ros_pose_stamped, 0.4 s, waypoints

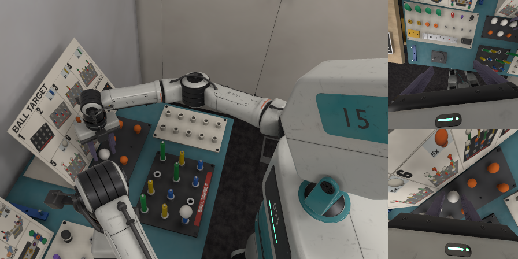R 596 -381 891, 0 0 -100, -88 -48 0, 52. L 470 59 1216, 0 0 -100, 0 -100 0, 128. Camera 374 313 1949, -7 -60 -80, -100 4 6
right_pose: {position: {x: 0.5956, y: -0.3807, z: 0.8909}, orientation: {x: -0.861, y: 0.509, z: 0.001, w: 0.001}}
right_gripper: {position: 0.0519}
left_pose: {position: {x: 0.4698, y: 0.0592, z: 1.2159}, orientation: {x: 1.000, y: 0.001, z: 0.000, w: 0.000}}
left_gripper: {position: 0.1280}

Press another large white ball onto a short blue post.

right_pose: {position: {x: 0.5956, y: -0.3807, z: 0.8829}, orientation: {x: -0.861, y: 0.509, z: 0.000, w: 0.002}}
left_pose: {position: {x: 0.4697, y: 0.0592, z: 1.2160}, orientation: {x: 1.000, y: 0.001, z: 0.000, w: 0.000}}
